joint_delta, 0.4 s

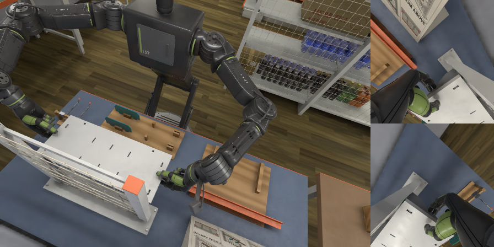R joints 95 50 -100 80 121 -69 111, 547 -187 990, 1 92 -39, 4 -39 -92, 30, tips 15 24 124, 23 69 126, 6 69 126, -10 40 66, -22 40 59. L joints 75 53 -67 78 105 -85 113, 540 235 990, 2 -92 -40, -2 -40 92, 29, tips 15 -25 124, 23 -69 125, 6 -69 125, -10 -41 66, -21 -39 60. Torso joints 415. Base. Camera 734 313 1632, -55 -11 -83, -36 93 11

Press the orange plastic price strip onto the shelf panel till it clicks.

R496515507483504481474501t500500500i500500500m500501500r500500500l500500499 L499513507476506483468501t500500500i500500500m500500500r500500500l500500500 B500500500
